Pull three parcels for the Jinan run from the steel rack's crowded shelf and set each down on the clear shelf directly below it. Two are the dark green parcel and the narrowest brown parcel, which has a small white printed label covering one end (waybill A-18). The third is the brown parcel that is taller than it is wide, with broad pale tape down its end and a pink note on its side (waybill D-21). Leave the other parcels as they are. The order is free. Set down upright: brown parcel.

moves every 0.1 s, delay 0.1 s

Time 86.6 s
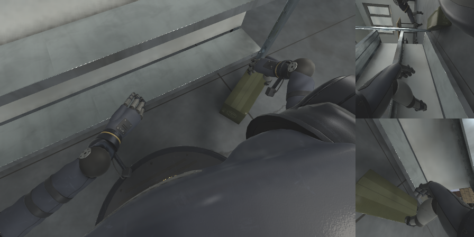C566 R590657369525594523432500574060t515506625i521583625m504579625r487597622l472592608e583621266 L459635317470561573418523447087t515504625i521402625m504402625r488401622l472402606e393606217 E472566

R500500500i500495500m500495500r500495500l500497501
R500500500i500495500m500495500r500495500l500493500
Rt500503500i500495500m500495500r500495500l500493501
Rt500503500i500495500m500495500r500495500l500495500
Rt500503500i500495500m500495500r500495500l500495500
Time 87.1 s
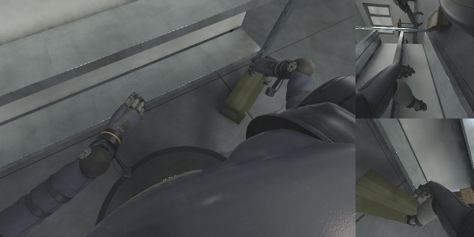C566 R590657369525594523432500573048t515511625i521576626m504572625r488589622l472584609e583621266 L459635317470561573418523447087t515504625i521402625m504402625r488401622l472402606e393606217 E472566

Rt500504500i500495500m500495500r500495500
Rt500504500i500494500m500495500r500495500l500495500
Rt500504500i500494500m500495500r500495500l500495500
Rt500505500i500494500m500495500r500495500l500495500
Rt500505500i500494500m500495500r500495500l500495500
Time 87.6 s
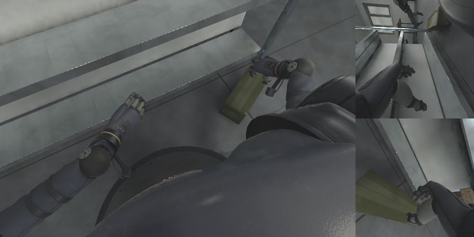C566 R590657369525594523432500573034t515517625i521567626m504564625r488581622l472575609e583621266 L459635317470561573418523447087t515504625i521402625m504402625r488401622l472402606e393606217 E472566

Rt500505500i500494500m500495500r500495500l500495500
Rt500506500i500494500m500495500r500495500l500495500
Rt500506500i500494500m500495500r500495500l500495500
Rt500506500i500494500m500495500r500495500l500495500
Rt500506500i500494500m500495500r500495500l500495500
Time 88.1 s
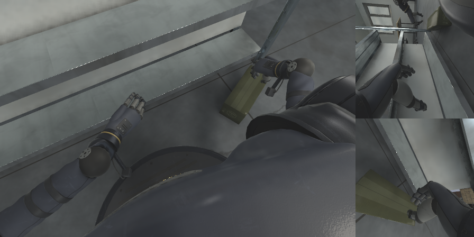C566 R590657369525594523432500573015t515526625i521557626m504556626r488573622l472567609e583621266 L459635317470561573418523447087t515504625i521402625m504402625r488401622l472402606e393606217 E472566

Rt500506500i500494500m500495500r500495500l500495500
Rt500506500i500494500m500495500r500495500l500495500
Rt500506500r500495500l500495500
Rt500506499r500495500l500495500
Rt500506500r500495500l500495500 Lt520488502i501491497m500495500r500499500
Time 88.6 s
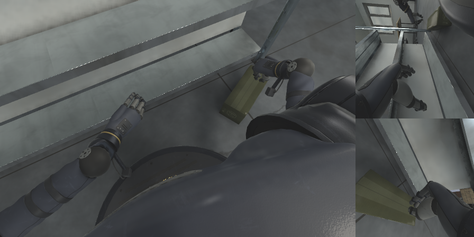C566 R590657369525594523432500573000t515534625i521549625m504550626r488566622l472560609e583621266 L459635317470561573418523447087t515504625i521402625m504402625r488401622l472402606e393606217 E472566

Rt500506500r500495500l500495500 Lt547463494i503480492m500483499r499490498l498496498
Rt500505500r500495500l501495500 Lt557436477i505464479m500464491r497473491l495490494
Rt500507499i500501500r500494500 Lt534420458i505467477m501455480r496465484l491484489
Rt501517494i499493497m500496498r500490500 Lt495426455i503478482m501470484r496470482l490477481
Rt503524490i499489495m501494497l500499500 Li501489490m500485489r497481485l493485486
